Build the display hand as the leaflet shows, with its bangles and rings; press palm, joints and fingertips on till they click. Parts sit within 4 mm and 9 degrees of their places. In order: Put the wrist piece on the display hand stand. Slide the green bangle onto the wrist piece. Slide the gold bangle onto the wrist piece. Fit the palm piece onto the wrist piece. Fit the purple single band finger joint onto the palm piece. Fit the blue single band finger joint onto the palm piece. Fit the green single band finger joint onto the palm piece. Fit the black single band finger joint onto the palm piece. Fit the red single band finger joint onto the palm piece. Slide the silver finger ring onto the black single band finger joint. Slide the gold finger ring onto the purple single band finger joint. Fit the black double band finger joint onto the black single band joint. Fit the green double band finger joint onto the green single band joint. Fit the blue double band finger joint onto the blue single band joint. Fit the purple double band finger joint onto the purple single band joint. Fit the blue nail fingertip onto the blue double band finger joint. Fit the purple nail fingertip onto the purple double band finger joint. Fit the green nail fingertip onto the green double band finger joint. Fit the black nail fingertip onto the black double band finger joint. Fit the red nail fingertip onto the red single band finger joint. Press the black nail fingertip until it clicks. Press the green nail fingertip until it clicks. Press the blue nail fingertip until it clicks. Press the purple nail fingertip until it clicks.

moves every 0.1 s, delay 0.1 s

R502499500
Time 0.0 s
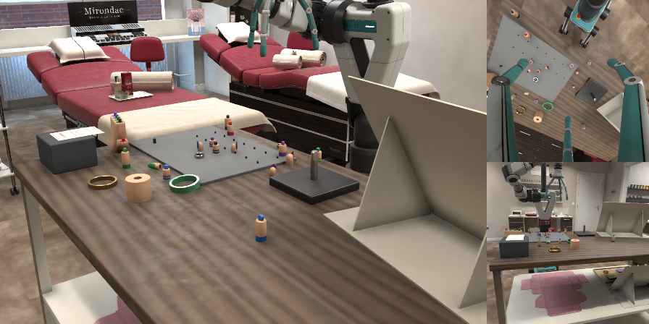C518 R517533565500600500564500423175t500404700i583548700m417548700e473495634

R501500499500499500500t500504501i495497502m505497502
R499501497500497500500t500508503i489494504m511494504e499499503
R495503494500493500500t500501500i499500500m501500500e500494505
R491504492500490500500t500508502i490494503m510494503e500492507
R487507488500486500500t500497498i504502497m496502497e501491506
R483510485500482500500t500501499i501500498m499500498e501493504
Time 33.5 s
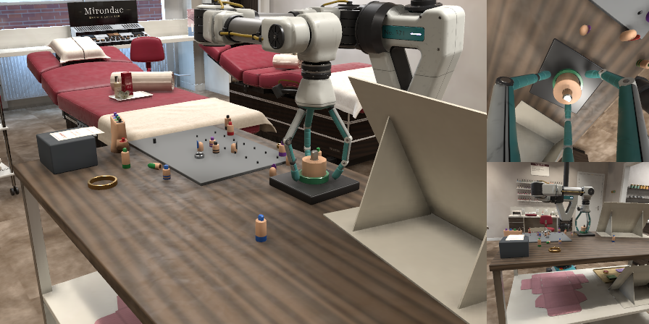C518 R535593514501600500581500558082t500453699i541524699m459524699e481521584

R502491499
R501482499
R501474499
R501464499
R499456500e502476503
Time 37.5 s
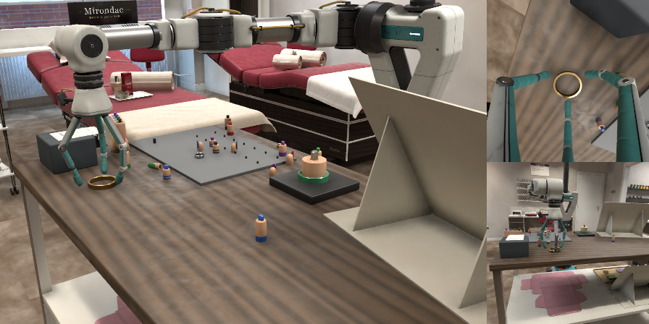C518 R417598522501600500581499558080t500453699i541523699m460523699e480525586

hold
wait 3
R503498501
hold
R503498501
R503498501
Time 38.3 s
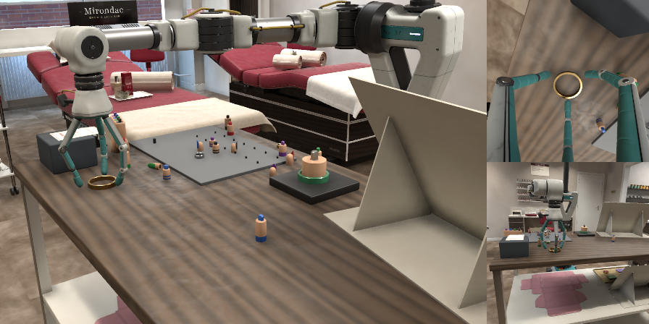C518 R417599522501600500581499558080t500453699i541523699m460523699e480526587

hold
hold
hold
R504499500t500503500i496498500m504498500
R505500499t500508500i490495499m510495499
Rt500501500i499500500m501499500
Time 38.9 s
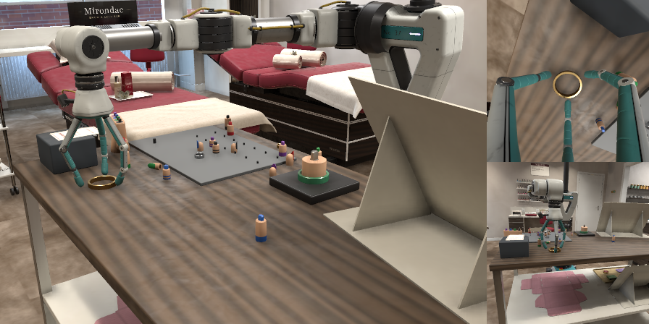C518 R418599522501600500581500558072t500457699i536521699m464521699e480526587

R504501500t500499500i501501500m498501500
hold
Rt500502500i499499500m501500500
hold
hold
hold
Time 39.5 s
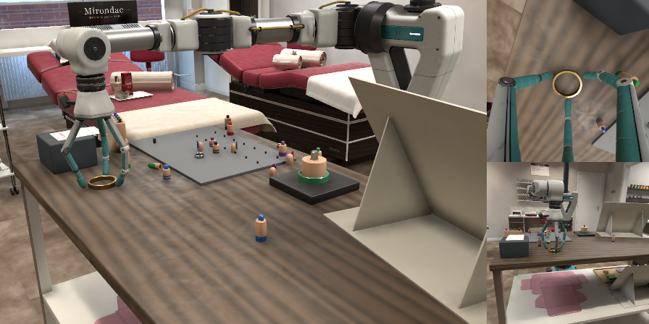C518 R418599521501600500581500558071t500458699i536521699m464521699e480526588

Rt500504500i496498500m504497500
hold
Rt500504500i496498500m504497500
Rt500504500i496498500m504498500
Rt500504500i496498500m504498500
Rt500501500i498499500m502499500
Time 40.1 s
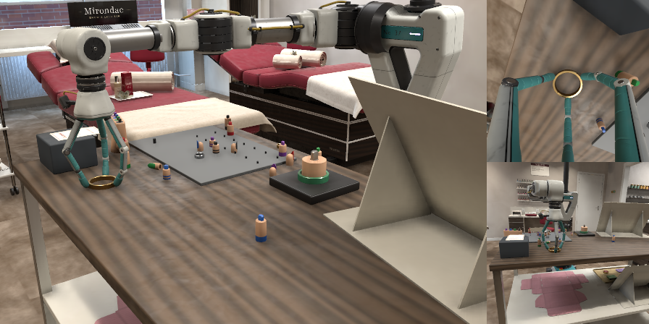C518 R418599521501600500581499558061t500463699i532519699m468519700e480526588

Rt500506499i492495498m508495498
Rt500511498i486492497m514491497
Rt500513497i484491496m516490496
hold
Rt500511498
hold
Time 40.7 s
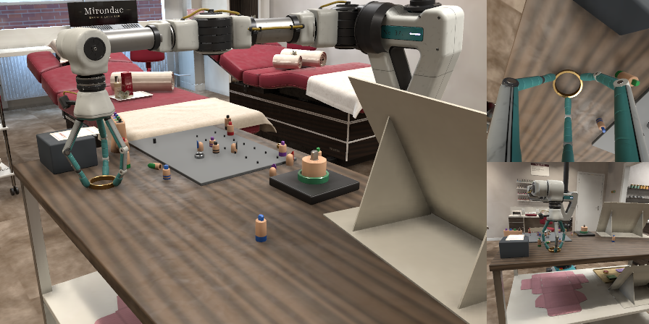C518 R418599521501600500581499558059t500464699i531518699m469518699e480526588

hold
R502494500
R502489500
R503480500
R504471500
R507461500
R511454500
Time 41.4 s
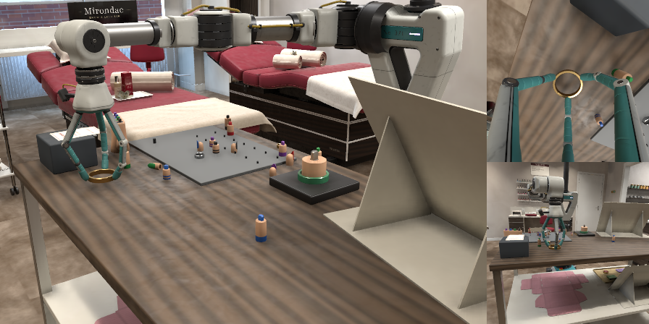C518 R419592521501600500581500558059t500464699i531518699m469518699e480522588

R521450500
R533452498
R547462496
R556475494
R562487494e495496524
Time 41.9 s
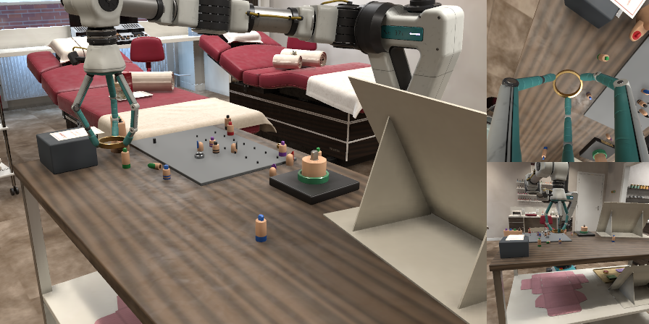C518 R431573520500600500581500558059t500464699i531518699m469518699e477513598

R564494495
R566498495
R566500495
R566498495
R566497496
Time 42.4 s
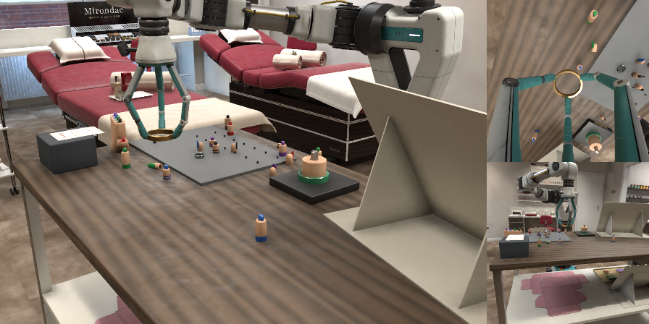C518 R459572519499600500581501558058t500464699i530518699m469518699e476513606

R565496496
R565495495
R565496495
R565497495
R565498495e503496486
